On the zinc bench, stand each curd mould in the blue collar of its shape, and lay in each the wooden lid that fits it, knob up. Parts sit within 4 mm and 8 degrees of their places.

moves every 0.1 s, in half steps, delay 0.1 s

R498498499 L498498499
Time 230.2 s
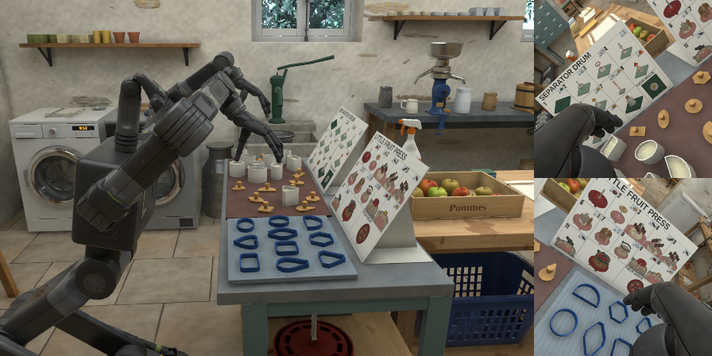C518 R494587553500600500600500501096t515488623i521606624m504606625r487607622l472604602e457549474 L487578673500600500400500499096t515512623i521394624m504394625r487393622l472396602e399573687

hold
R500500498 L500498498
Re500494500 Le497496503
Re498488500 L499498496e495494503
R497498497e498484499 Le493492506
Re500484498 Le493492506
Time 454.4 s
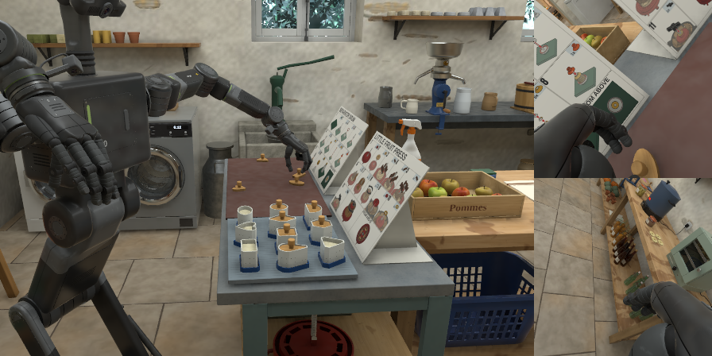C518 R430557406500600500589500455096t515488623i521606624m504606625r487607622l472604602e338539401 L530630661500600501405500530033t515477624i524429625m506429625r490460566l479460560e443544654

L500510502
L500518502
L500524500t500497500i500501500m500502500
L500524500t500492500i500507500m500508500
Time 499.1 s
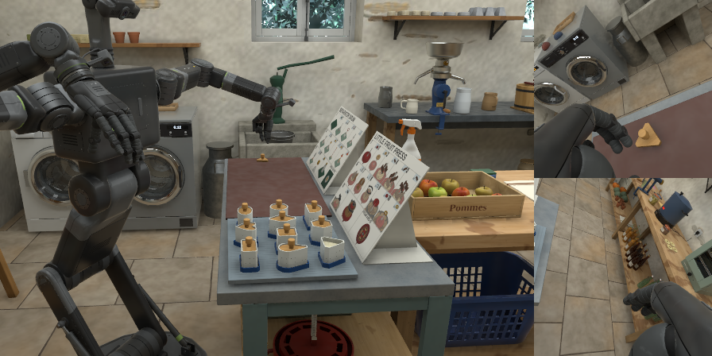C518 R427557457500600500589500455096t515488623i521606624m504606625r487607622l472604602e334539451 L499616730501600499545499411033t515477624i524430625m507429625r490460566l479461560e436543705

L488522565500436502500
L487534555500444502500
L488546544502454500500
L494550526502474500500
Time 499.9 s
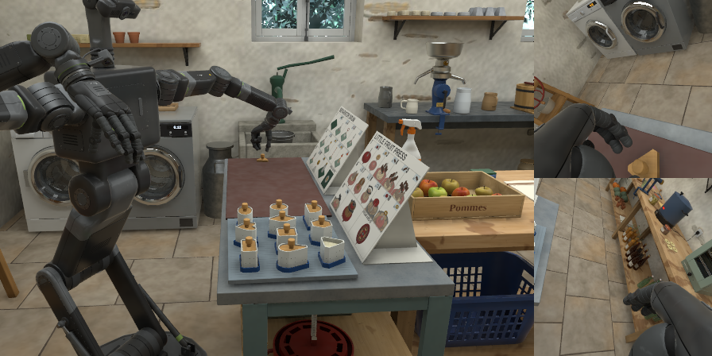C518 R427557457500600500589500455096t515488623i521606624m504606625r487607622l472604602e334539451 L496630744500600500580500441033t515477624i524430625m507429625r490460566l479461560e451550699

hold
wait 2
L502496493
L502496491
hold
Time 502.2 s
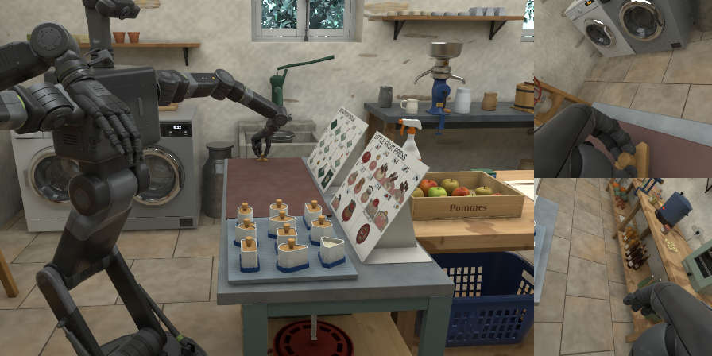C518 R427557457500600500589500455096t515488623i521606624m504606625r487607622l472604602e334539451 L496638744500600500580500440010t515466624i524441625m506440625r490460562l479460556e455553697

L501496496r500500497l500500498
L501484496
L500466498t501490497i499506498r500499497l500500498
L500442500l500499498
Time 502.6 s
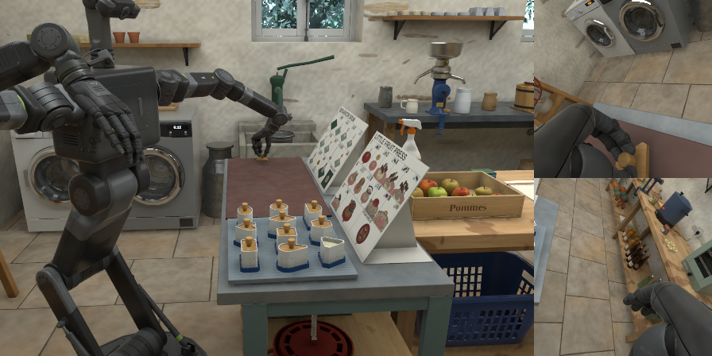C518 R427557457500600500589500455096t515488623i521606624m504606625r487607622l472604602e334539451 L496634744500600500580500440010t515466624i524441625m506440625r490460559l479460553e453551698

L500424498r500499498
L500412498m500504498r500499498l500499499
L500412498t502488497i498507498m500505498l500499499
L500424498r500499499
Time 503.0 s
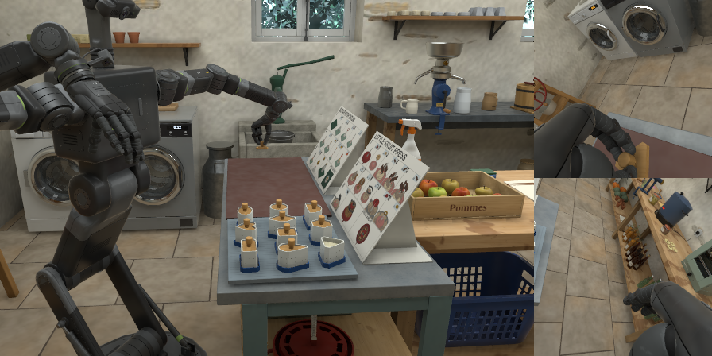C518 R427557457500600500589500455096t515488623i521606624m504606625r487607622l472604602e334539451 L496617744500600500580500440010t515466624i524441625m506441625r490459556l478459551e447547701

L501442496t502487496i498508497r500498499
L501466496m500506498
hold
hold
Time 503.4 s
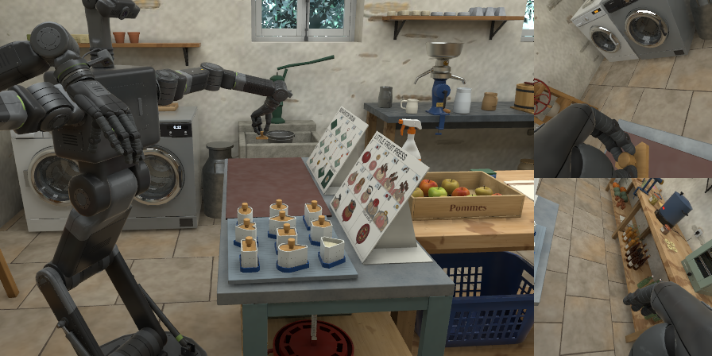C518 R427557457500600500589500455096t515488623i521606624m504606625r487607622l472604602e334539451 L496611744500600500580500440009t515465624i523441625m506441625r490457556l478458551e444545702

L501498498
hold
B502496500
B508486499
B515475499
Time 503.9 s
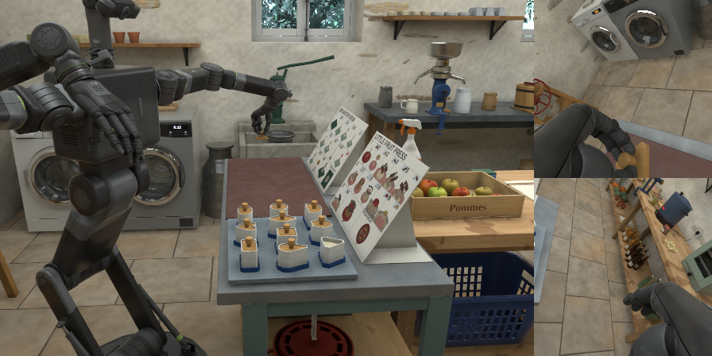C518 R427556456500600499589500455096t515488623i521606624m504606625r487607622l472604602e334539448 L496612742500600500580500440009t515465624i523441625m506441625r490457556l478458551e445545700

B518470499
B515475499
hold
hold
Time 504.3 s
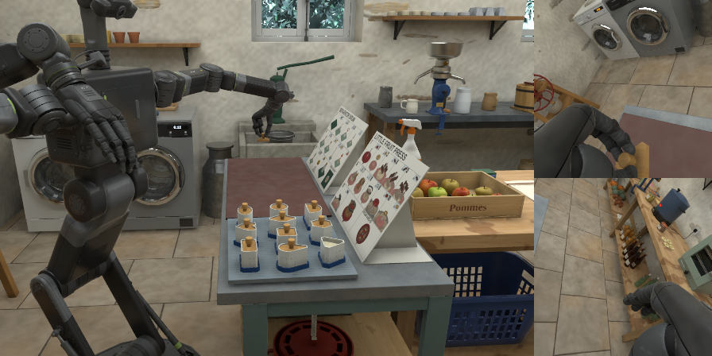C518 R427559440500600501589501455096t515488623i521606624m504606625r487607622l472604602e334539437 L498610727500600501580500440009t515466624i523441625m506441625r490457556l478458551e446545688

hold
hold
hold
hold
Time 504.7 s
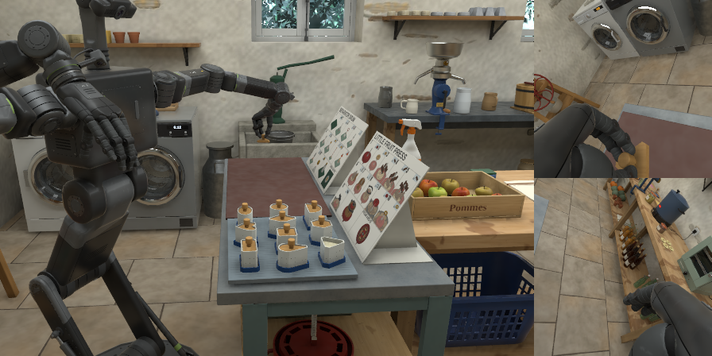C518 R427556446500600499589500455096t515488623i521606624m504606625r487607622l472604602e334539438 L498612732500600500580500440009t515466624i523441625m506441625r490457556l478458551e446546689

Lt501488496
hold
hold
hold
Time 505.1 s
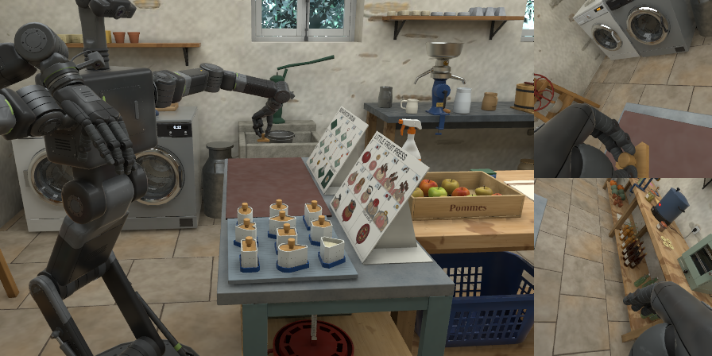C518 R427557443500600500589500455096t515488623i521606624m504606625r487607622l472604602e334539438 L498611730500600500580500440009t515466624i523441625m506441625r490457556l478458551e446545689

L501500498500502500500
L505498480500508500500
L512496458500518500500
L518496434500528500500
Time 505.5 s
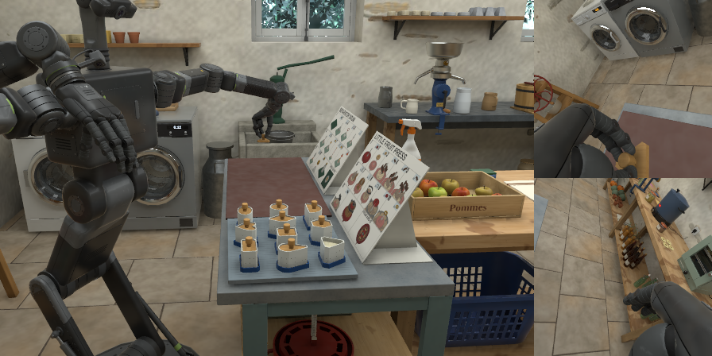C518 R427557444500600500589500455096t515488623i521606624m504606625r487607622l472604602e334539438 L498611728500600500578500437009t515466624i523441625m506441625r490457556l478458551e444545690

L522496416500536500500
L525498403500542500500
L528498398500546500500
L529500396500546500500
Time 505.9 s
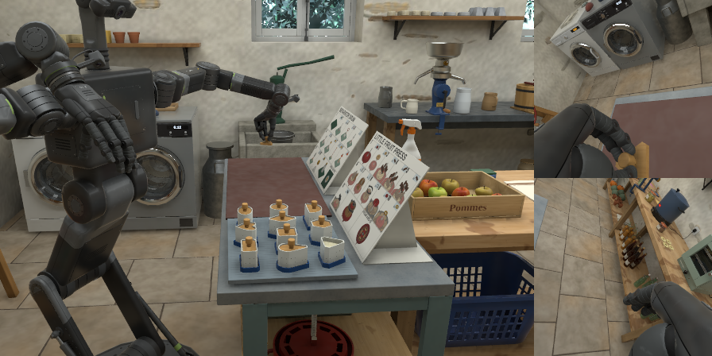C518 R427557443500600500589500455096t515488623i521606624m504606625r487607622l472604602e334539438 L503611711500600500559500419009t515466624i523441625m506441625r490457556l478458551e442543691

L529500394500548500500
L529498394500546500500
L527498394500548502500
L527498394500546502500
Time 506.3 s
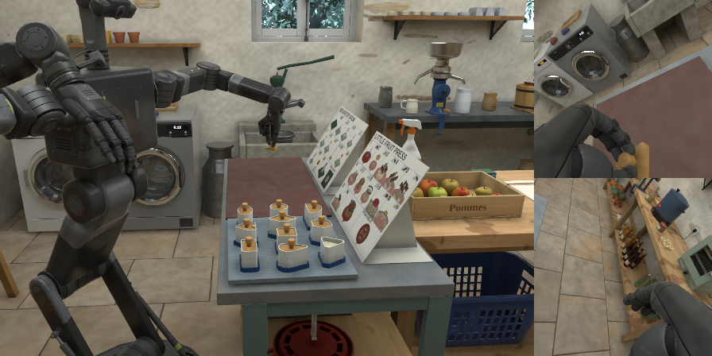C518 R427557443500600500589500455096t515488623i521606624m504606625r487607622l472604602e334539438 L509611690501600501529501404009t515466624i523442625m506441625r490457556l478458551e445544689

L525500395498546500500
L525500395498546500500
L525500395500548500500
L525498395500548500500
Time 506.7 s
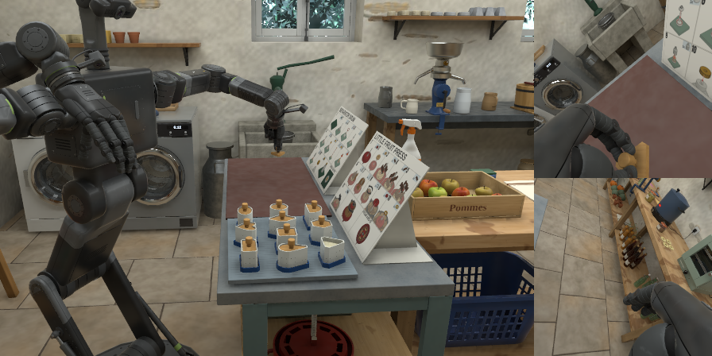C518 R427557443500600500589500455096t515488623i521606624m504606625r487607622l472604602e334539438 L514611668500600501496501400009t515466624i523442625m506441625r490457556l478458551e451547686

L525498395500548500500
L523498395500546500500
L523500395500546500500
L521500396500546500500
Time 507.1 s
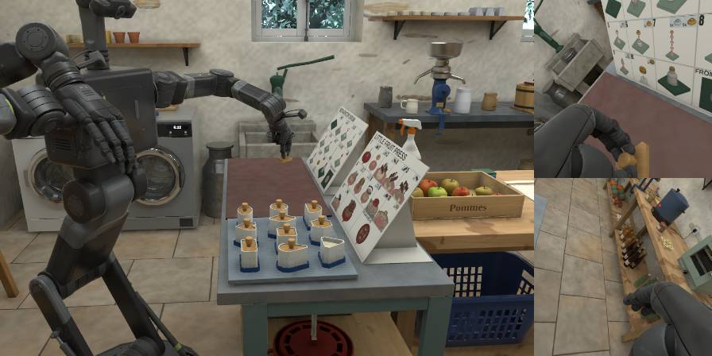C518 R427557443500600500589500455096t515488623i521606624m504606625r487607622l472604602e334539438 L518611647500600501463501407009t515466624i523442625m506441625r490457556l478458551e460551681

L523500393500548500500e545514466
L523498393500548500500e546510462
L523498395500548498500
L519500396500546500500
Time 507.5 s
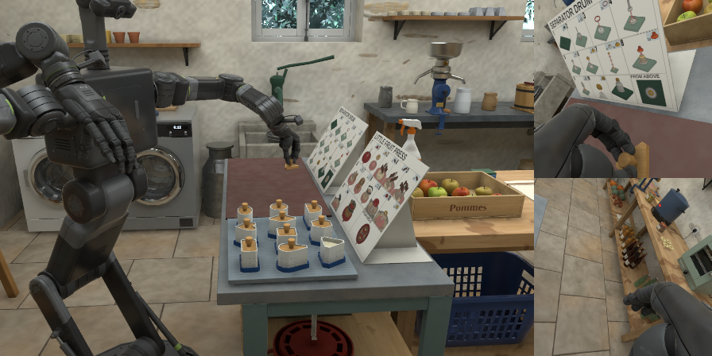C518 R427557443500600500589500455096t515488623i521606624m504606625r487607622l472604602e334539438 L523611625500600501434501425010t515466624i523442625m506441625r490457556l478458551e469554673

L519498396500546500500
L519498394498548500500
L519498394498548499500
L517500397500546498500
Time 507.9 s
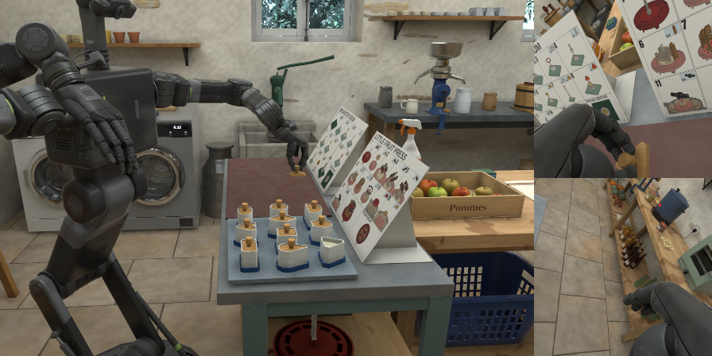C518 R427557443500600500589500455096t515488623i521606624m504606625r487607622l472604602e334539438 L527611604500600501413501451009t515466624i523442625m506441625r490457556l478458551e477557664

L519498396500546498500
L517498395500548500500e534504446
L517498397500548500500e531502445
L515498397500548500500e529502443
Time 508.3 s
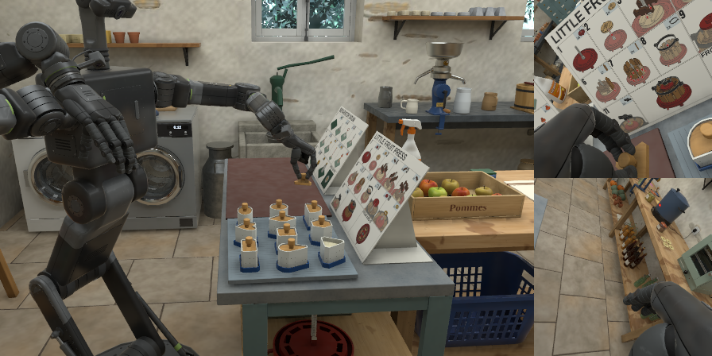C518 R427557443500600500589500455096t515488623i521606624m504606625r487607622l472604602e334539438 L531611582501600501402501482009t515466624i523442625m506441625r490457556l478458551e484559652

L515498397498546499500e525506444
L515498395498546499500t500488496m500506497e524506440
L515500397498546499500e522502441
L515498397498548499500
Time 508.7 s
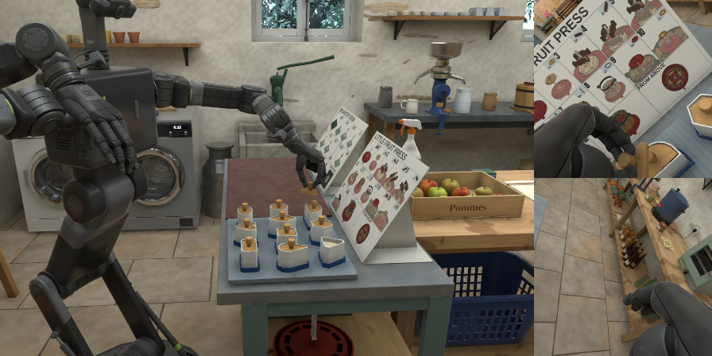C518 R427557443500600500589500455096t515488623i521606624m504606625r487607622l472604602e334539438 L534611560501600501401501515009t514466624i523442625m506441625r490457556l478458551e490560640

L513498398500548498500
L513498398500546500500
L513498398498546500500
L513498396498546500500
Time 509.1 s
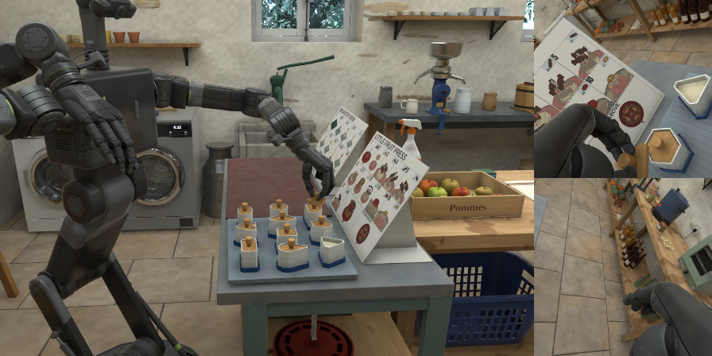C518 R427557443500600500589500455096t515488623i521606624m504606625r487607622l472604602e334539438 L537612539501600500412501547010t514466624i523442625m506441625r490457556l478458551e493560625

L511500398498546499500
L510504402498544499500
L510510411498542499500
L510520423498536500500
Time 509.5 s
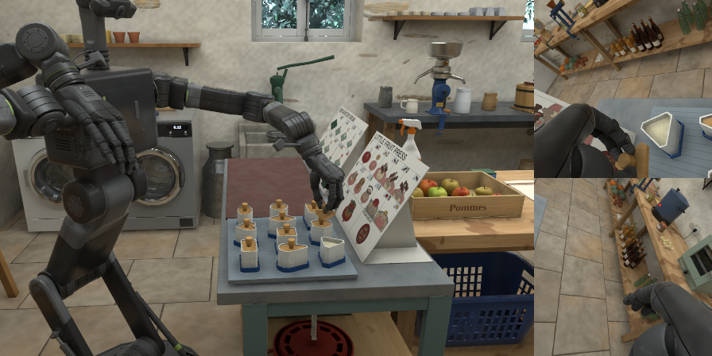C518 R427557443500600500589500455096t515488623i521606624m504606625r487607622l472604602e334539438 L539612517502600500432501573010t514466624i523442625m506441625r490457556l478458551e493562607

L507526438498528500500
L503534464498516499500e490512453
L500536485498508499500
L500522500
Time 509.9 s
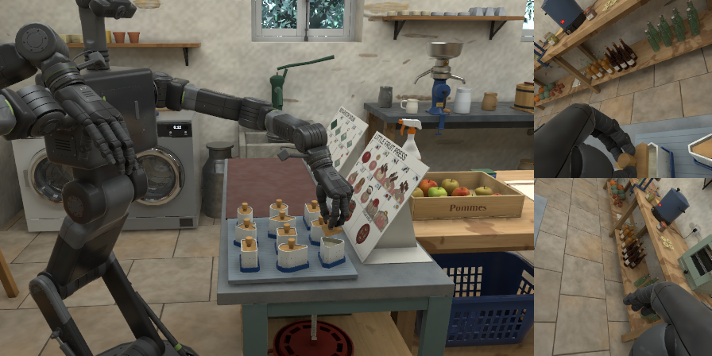C518 R427558442500600500589500455096t515488623i521606624m504606625r487607622l472604602e334539438 L541619506502600499445502584010t514466624i523442625m506441625r490457556l478458551e491564596

hold
L500498502500500500500
hold
L499498502
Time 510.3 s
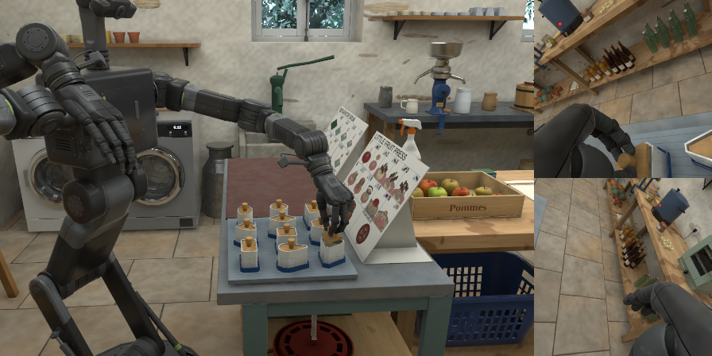C518 R427557443500600500589500455096t515488623i521606624m504606625r487607622l472604602e334539438 L541621506501600499446502584010t514466624i523442625m506441625r490457556l478458551e491565596

L500498502500498500500
L500500502500494502500
L500504502503494503500
L500508502
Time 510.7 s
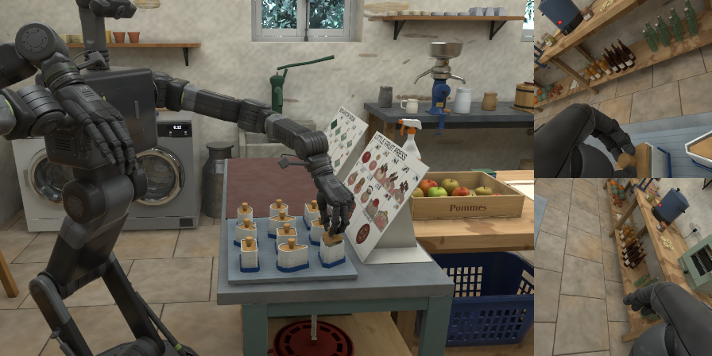C518 R427557443500600500589500455096t515488623i521606624m504606625r487607622l472604602e334539438 L541621505500600499444501583010t514466624i523442625m506441625r490457556l478458551e490565595

L500512502
L499514502
L499512502
L499510502
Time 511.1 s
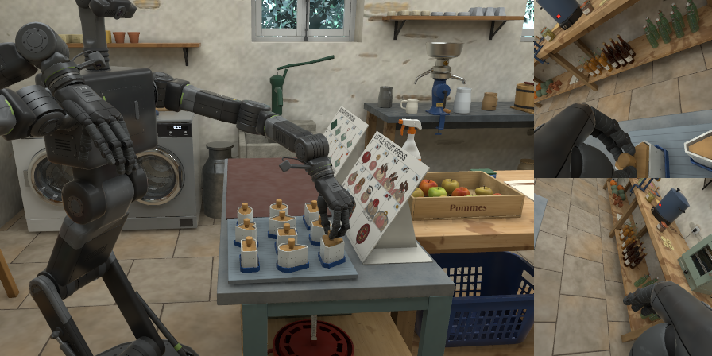C518 R427558443500600500589500455096t515488623i521606624m504606625r487607622l472604602e334539438 L541624505500600500444500583010t514466624i523442625m506441625r490457556l478458551e490566594

L499506504
Lt502487496i499507498
hold
hold
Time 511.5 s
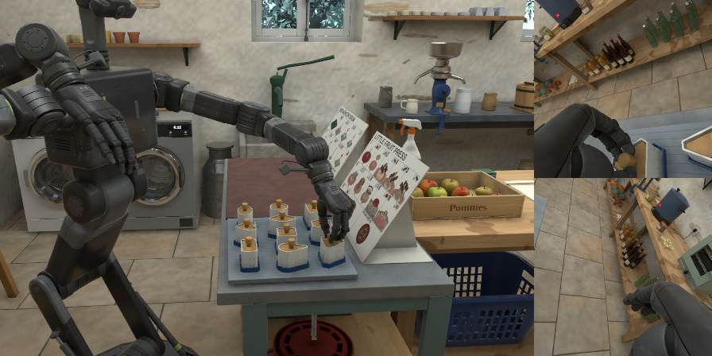C518 R427557443500600500589500455096t515488623i521606624m504606625r487607622l472604602e334539438 L541625506500600500444500583009t514466624i524442625m506441625r490457556l478458551e490567594

hold
hold
L497498505
L498498507
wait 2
